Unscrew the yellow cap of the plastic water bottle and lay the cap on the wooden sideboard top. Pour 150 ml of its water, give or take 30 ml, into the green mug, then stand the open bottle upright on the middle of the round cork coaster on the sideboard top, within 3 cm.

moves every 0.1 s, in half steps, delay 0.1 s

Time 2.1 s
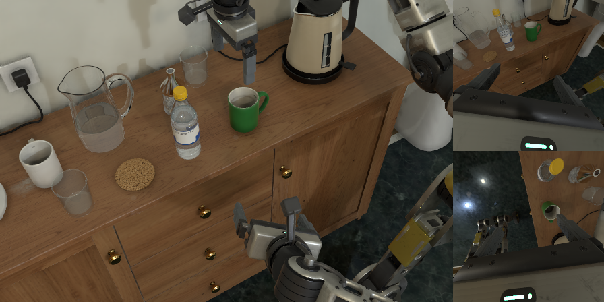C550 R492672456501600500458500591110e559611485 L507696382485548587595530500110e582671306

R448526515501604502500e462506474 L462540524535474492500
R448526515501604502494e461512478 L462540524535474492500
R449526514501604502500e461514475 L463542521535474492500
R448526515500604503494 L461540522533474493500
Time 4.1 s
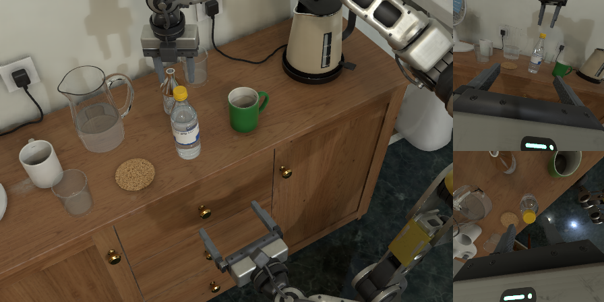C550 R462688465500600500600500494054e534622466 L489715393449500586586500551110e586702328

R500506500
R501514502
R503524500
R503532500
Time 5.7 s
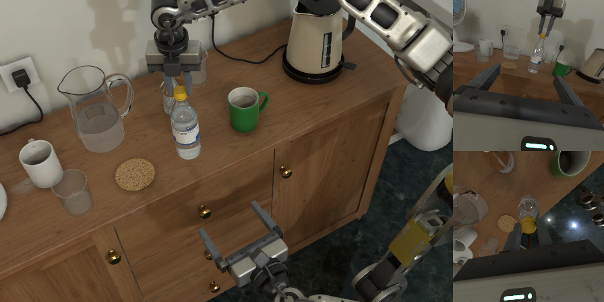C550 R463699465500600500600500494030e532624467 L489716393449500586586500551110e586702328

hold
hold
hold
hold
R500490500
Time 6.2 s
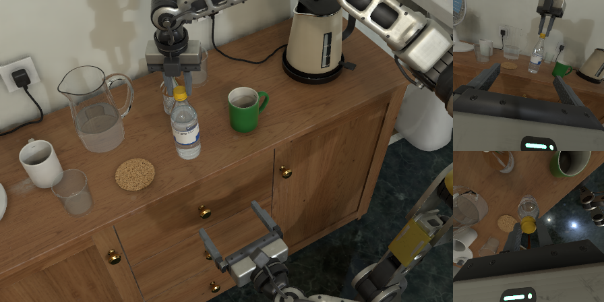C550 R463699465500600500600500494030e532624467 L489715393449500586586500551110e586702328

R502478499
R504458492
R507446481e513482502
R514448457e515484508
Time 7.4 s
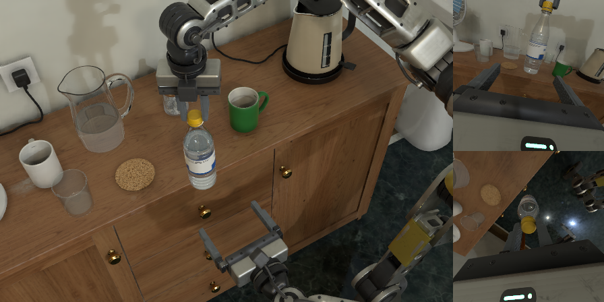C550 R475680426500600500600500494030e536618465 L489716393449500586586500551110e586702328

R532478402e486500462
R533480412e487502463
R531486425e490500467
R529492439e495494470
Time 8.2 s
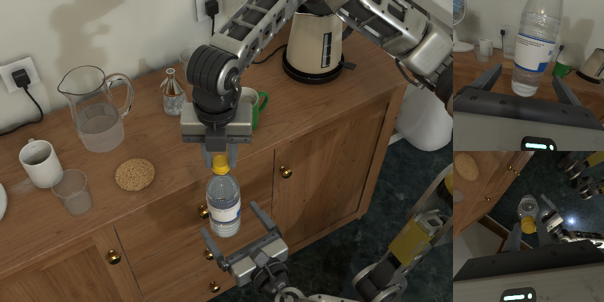C550 R488676394500600500600500494030e532618452 L489716393449500586586500551098e586702328

R518496472e497502487 L500498500500500500494
R510498487e498504494
R503498495e499502498 L500500500500500500494
hold
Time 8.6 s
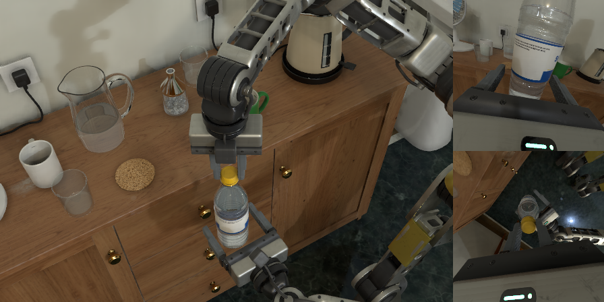C550 R491675389500600500600500494030e531618449 L489716393449500586586500551086e585702328

hold
hold
L502500499500500500494
hold
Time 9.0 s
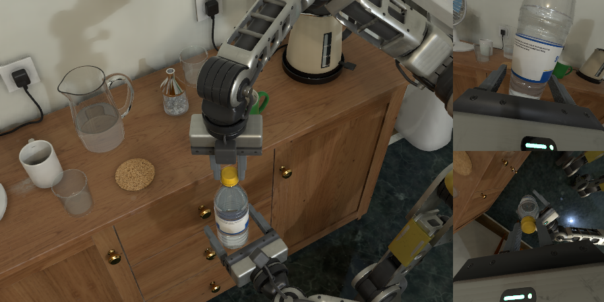C550 R491675389500600500600500494030e531618449 L489716393449500586586500551080e585702328

L500500500500500500494
hold
L501498502500500500494
hold
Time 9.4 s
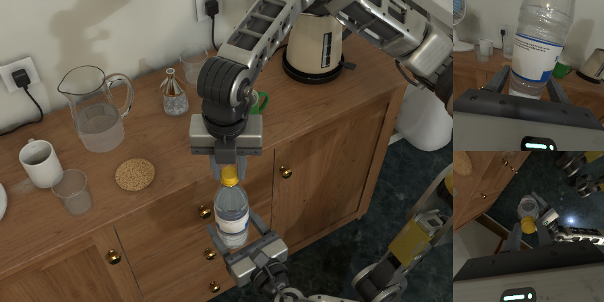C550 R491675389500600500600500494030e531618449 L489716393449500586586500551068e586702328

L500500500500500500494
hold
L500500500500500500494
hold
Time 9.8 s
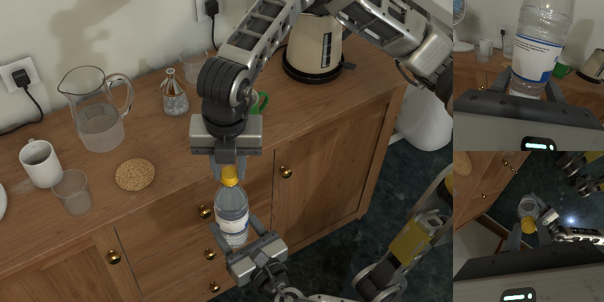C550 R491676389501600500600499494030e531618449 L489716393449500586586500551061e586702328

hold
hold
L500500500500500500494
hold
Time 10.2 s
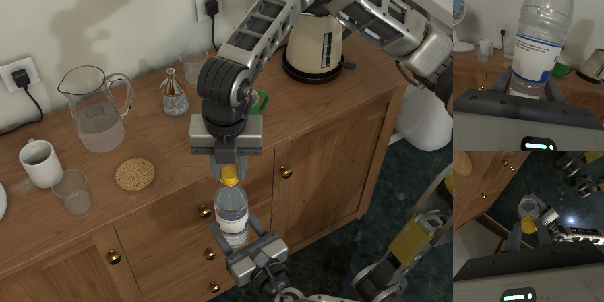C550 R491675389501600500600499494030e531618449 L489716393449500586586500551060e586702328

hold
R500496500500478500500
R500496500500452500500 L502500499500500500494
R502496499500422500500 L503500500
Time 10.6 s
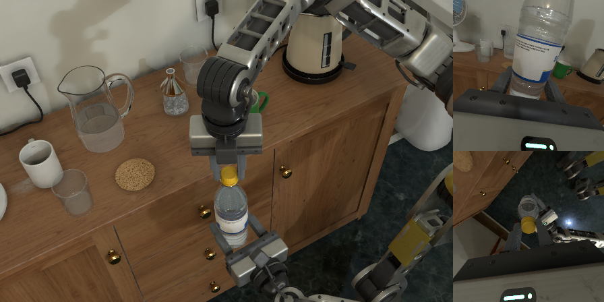C550 R491675389500600500600500504030e531618449 L488716393448500585585500552060e586702328

R503496500500402500500e489518509
R501496502500394500500
R500496500500394500500
R500496500500394500500e491516505
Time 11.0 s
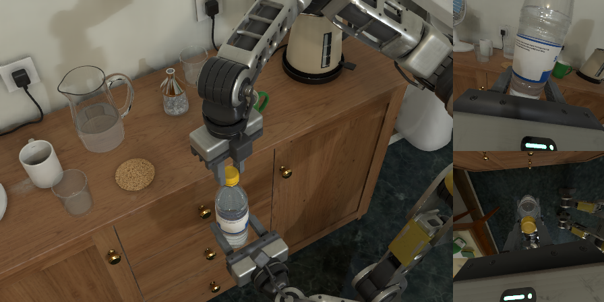C550 R491675389500600500565500576030e529622450 L489716393449500586586500551060e586702328

R500496500500396500500
R500496500499396498500
R502496499500396500500e493516504
R502496499500394500500
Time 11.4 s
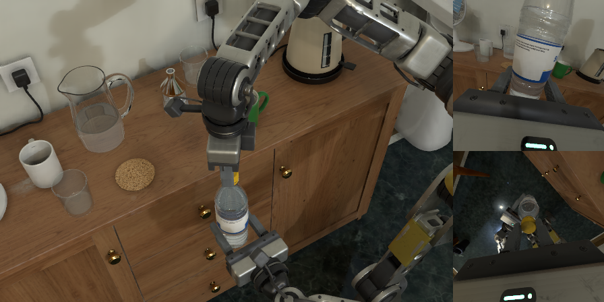C550 R491675389500600500492500600030e527625451 L489715393449500586586500551060e586702328

R501496502499394498500
R501496502499396498500e494514505
R503496500500396500500
R500496500500396500500e502496499
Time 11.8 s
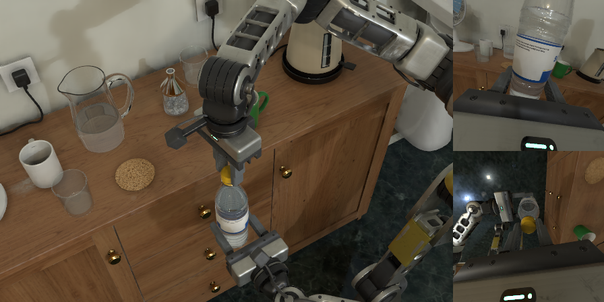C550 R491675389500600500430500571030e526628452 L489716393449500586586500551060e586702328

R500496500502394499500
R500496500502394499500
R500496500502396499500e502498499
R501496502500396500500
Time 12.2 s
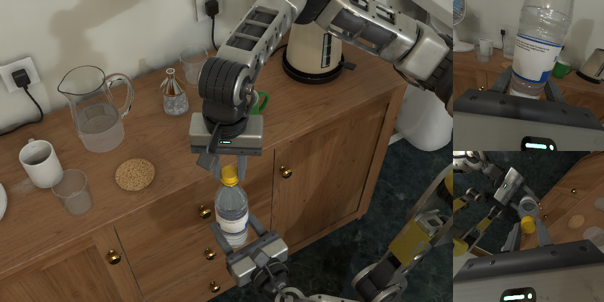C550 R491675388500600500400500499030e526628451 L489716393449500586586500551060e586702328

R501496502500394500500
R501496502502394499500e503496497
R500496500502396499500
R500496500500396500500
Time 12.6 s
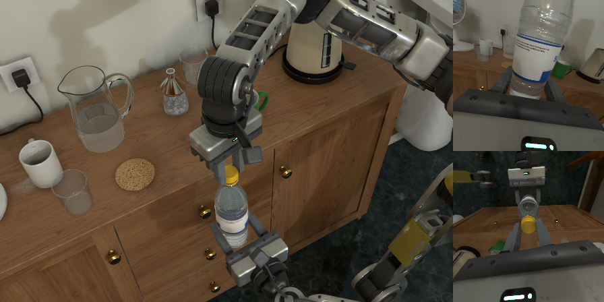C550 R491675389500600500430500428030e526628452 L489716393449500586586500551060e586702328

R500496500500394500500e502496499
R501496502501394502500
R501496502501398502500
R500496500500410500500e502496499
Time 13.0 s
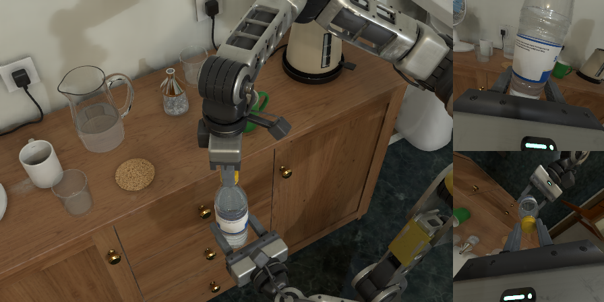C550 R491674389500600500503500400030e526627452 L489716393449500586586500551060e586702328

R500500500502428499500
R500494500500458500500
R500488500500486500500
R501490502
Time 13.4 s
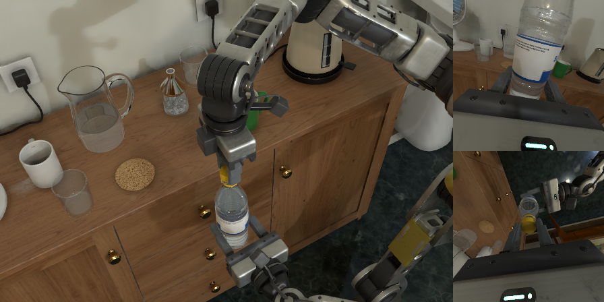C550 R491673389500600500545500411030e526627451 L489716393449500586586500551060e586702328

hold
hold
hold
R501492502
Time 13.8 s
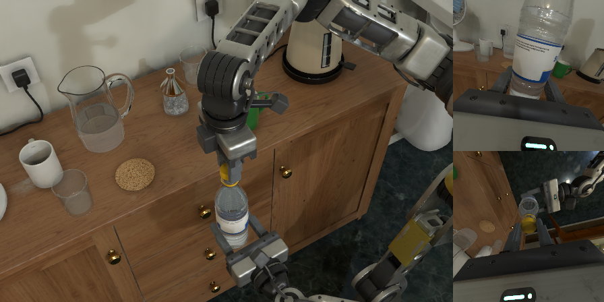C550 R491672389500600500545500411030e526626451 L489716393449500586586500551060e586702328

R500486506500504500500
R497484524500514500500
R490486547500526500500
R485496575500538500500
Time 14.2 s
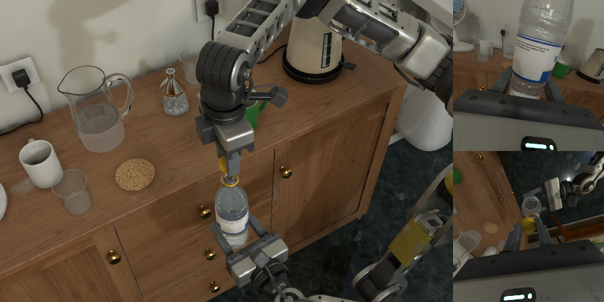C550 R491670392500600500538500407030e527626453 L489716393449500586586500551060e586702328

R482506594500550500500
R482518599500558500500e521508571
R482528596500562500500e521512566
R483546585502570499500
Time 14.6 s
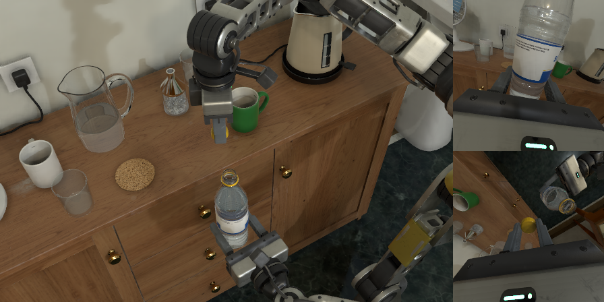C550 R487672412500600499500499400030e531627467 L489716393449500586586500551060e586702328

R484566574502576499500
R486580567501582502500
R488586563501586502500
R489586562500586500500e509542539
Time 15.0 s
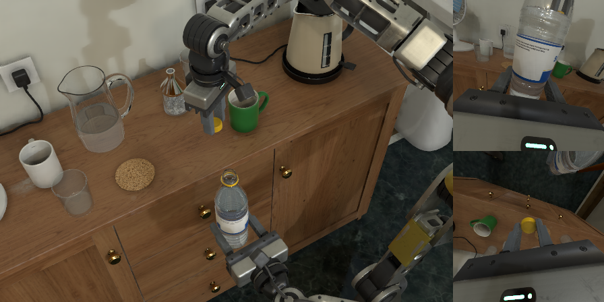C550 R483690430500600500437500423030e535635481 L489716393449500586586500551060e586702328

R488588560500586500500e510544536
R488590560501586502500e511540532
R488588560501586502500e509538526
R489588562500586500500
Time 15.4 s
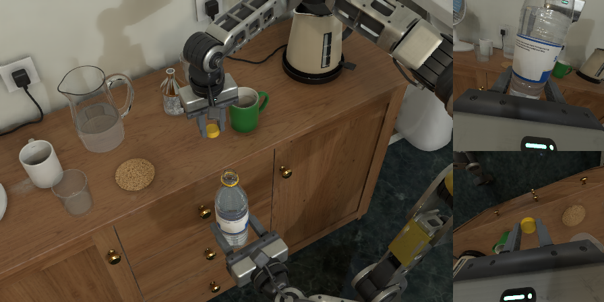C550 R481707442500600500405500469030e536642486 L489716393449500586586500551060e586702328

R489588562500586500500
R488588560501586502500e502512506
R488586557501584502500e497502497
R489582549500570503500e488506489
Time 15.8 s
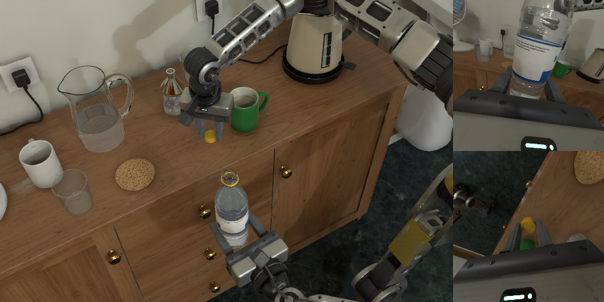C550 R478727455501600500406501534030e537647489 L489716393449500586586500551060e586702328

R493580538500554500500e485506482
R495570522500532500500e477504472
R499558508501512502500e477500470
R500542503e481502474
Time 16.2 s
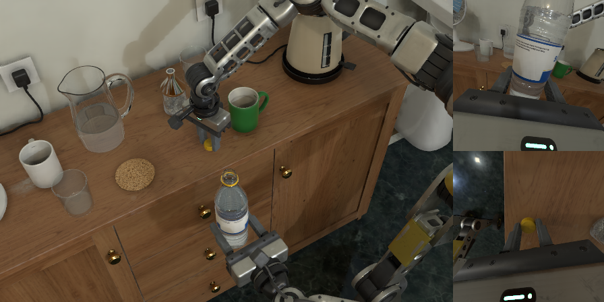C550 R477745462501600500423500564030e532648483 L489716393449500586586500551060e586702328

R500528500498500501500e486506483
R500516500e491504489
R502510499500500500530e494498490
R502504499
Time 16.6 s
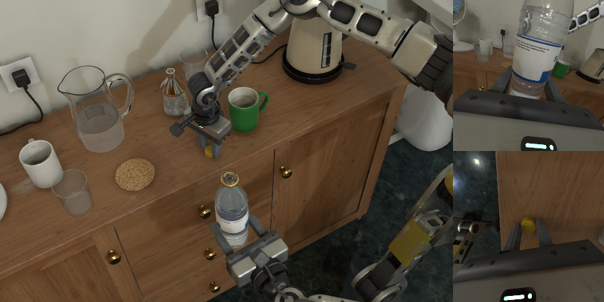C550 R477749463500600500423500564030e530649481 L489716393449500586586500551060e586702328

hold
hold
hold
hold
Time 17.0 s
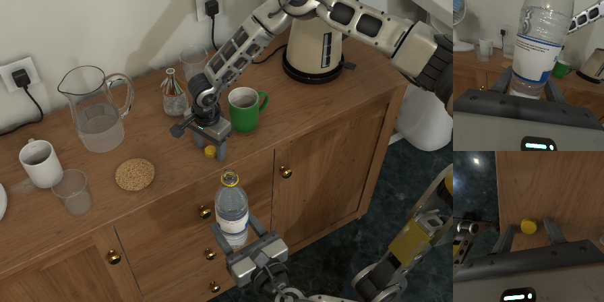C550 R477750462500600500423500564060e530649480 L489716393449500586586500551060e586702328

hold
R500488500
R500472497500500500540
R504456486
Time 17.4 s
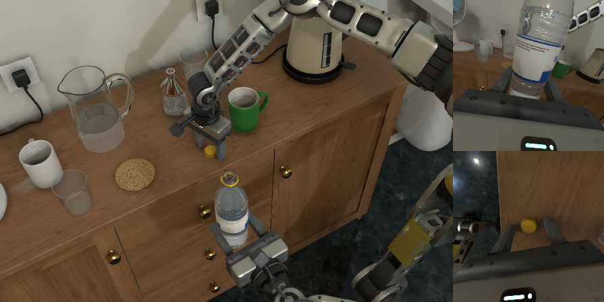C550 R477748462500600500423500564066e530648480 L489716393449500586586500551060e586702328

R507444471
R512440446
R516440426
R518444416
